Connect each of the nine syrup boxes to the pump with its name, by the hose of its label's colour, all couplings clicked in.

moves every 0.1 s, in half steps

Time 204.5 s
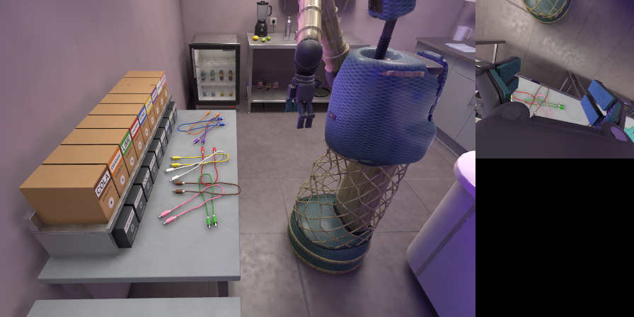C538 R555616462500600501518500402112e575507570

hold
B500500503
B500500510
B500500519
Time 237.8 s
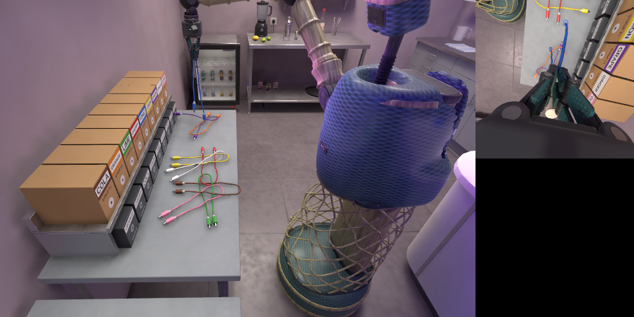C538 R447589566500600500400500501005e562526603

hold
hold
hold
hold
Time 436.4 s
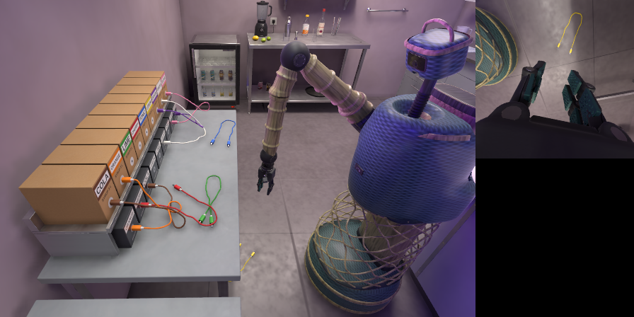C538 R539752511500600500412500548044e556575517

R502540499e500540500
R500542500e500542500
R500542500e500542500
R500542500e500542500
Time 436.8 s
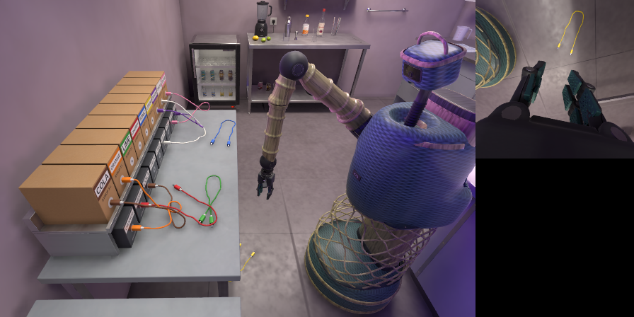C538 R539762511500600500412500548044e556585517

R500538500e503538501
R500540500e500540500
R502540499e499542498
R500538500e500540500
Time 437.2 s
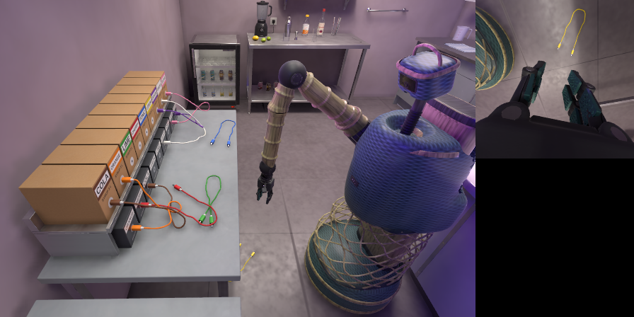C538 R539770511500600500412500548044e556594517

R500538500e500538500
R500538500e500540500
R500540500e500540500
R500538500e500540500
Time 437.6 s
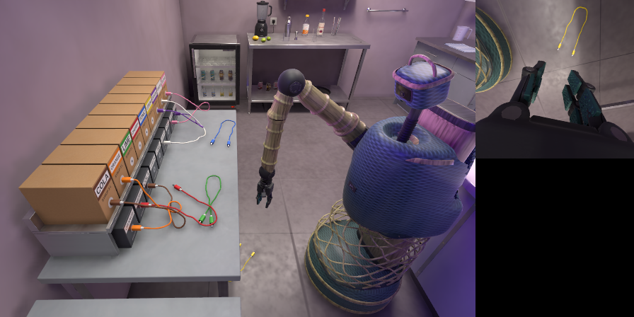C538 R539780511500600500412500548044e556603517

R500536500e500538500
R500532500e503534501
R500526500e508528504
R502518499e508520504
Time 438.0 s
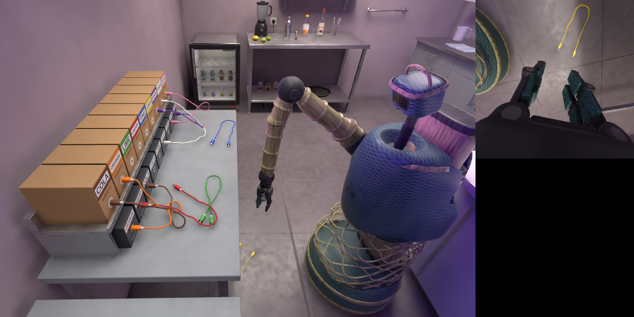C538 R539786511500600500412500548044e557610517

R502508499e503510501
Re500502500
hold
R500502500
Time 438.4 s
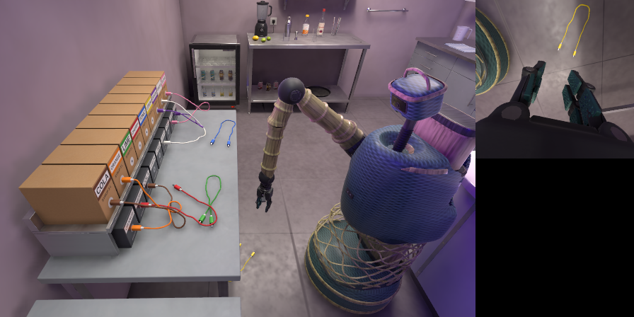C538 R539788511500600500412500548044e557611518

hold
hold
R500502500
R500508500e500510500
R500518500e500518500
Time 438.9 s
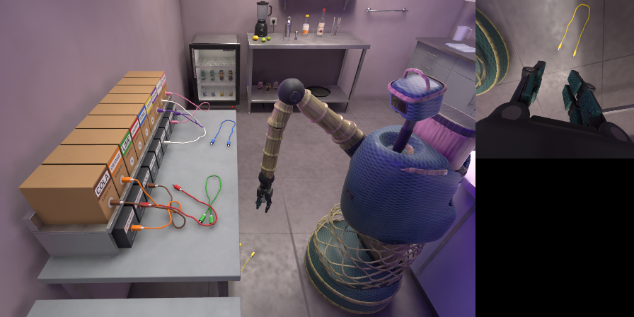C538 R539789511500600500412500548044e557612518

R500526500e500526500
R500532500e500532500
R500540500e498540501
R500548500e495546497
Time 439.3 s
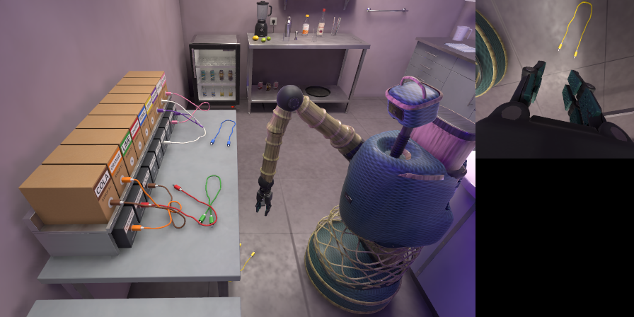C538 R539797511500600500412500548044e557619518

R499550498e494550495
R499546498e497546497
R500542500e500542500
R500538500e503540501
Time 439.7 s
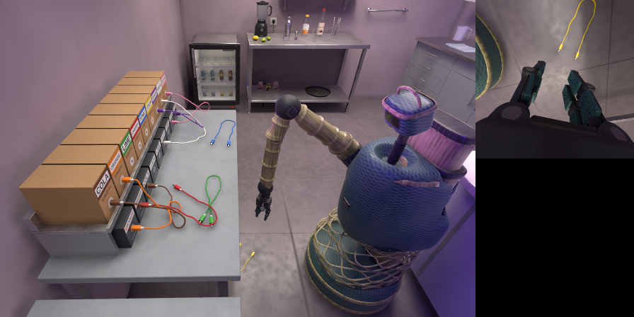C538 R539808511500600500412500548044e556630517

R502542499e500542500
R502540499e500542500
R500542500e500542500
R500542500e500544500
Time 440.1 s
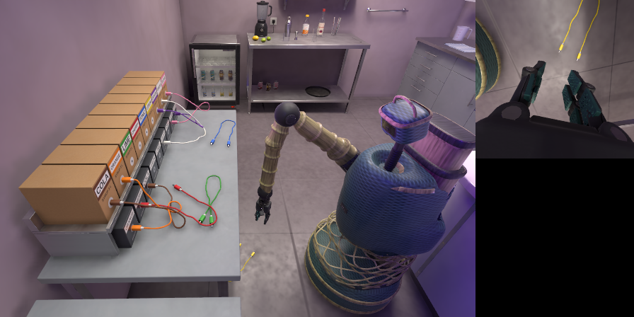C538 R539817511500600500412500548044e556639517

R500544500e497544499
R500538500e500538500
R500538500e500538500
R500538500e500540500
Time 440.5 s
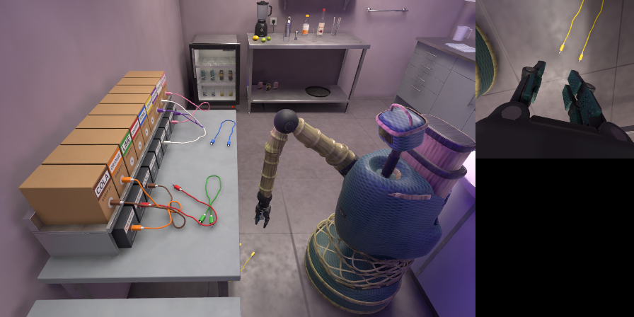C538 R539825511500600500412500548044e556648517

R500538500e500538500
R500536500e500538500
R500536500e500536500
R500536500e500536500
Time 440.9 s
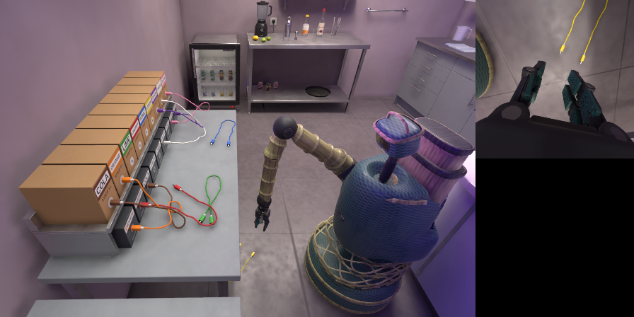C538 R539834511500600500412500548044e556656517

R500536500e503536501
R500540500e500542500
R500538500e500540500
R500538500e500538500
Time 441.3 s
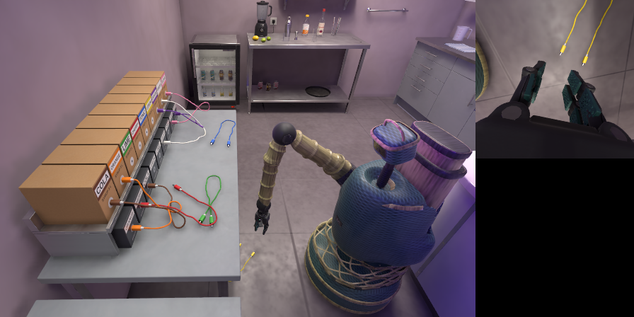C538 R539842511500600500412500548044e556665517

R500538500e500540500
R500538500e500538500
R500536500e500538500
R500538500e500538500
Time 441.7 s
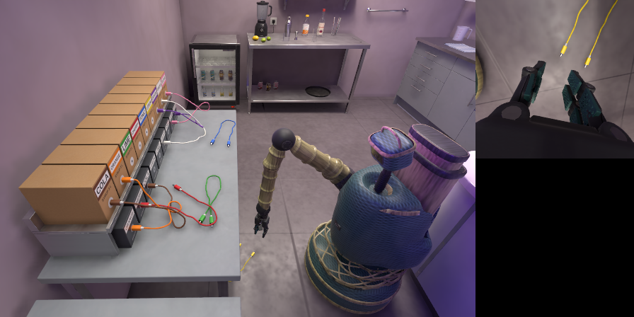C538 R539851511500600500412500548044e556673517

R500538500e500540500
R500536500e502538499
R500532500e505534503
R500526500e508528506
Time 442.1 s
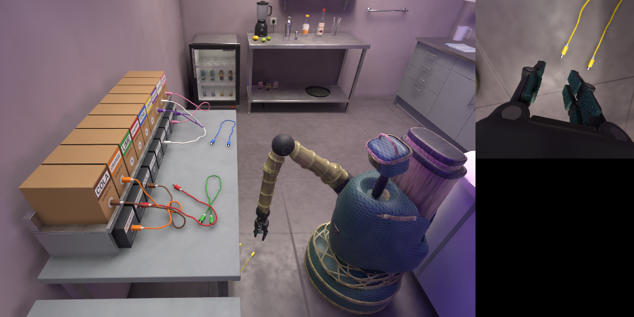C538 R539859511500600500412500548044e556681517

R502516499e505518503
Re500508500
R500502500
hold
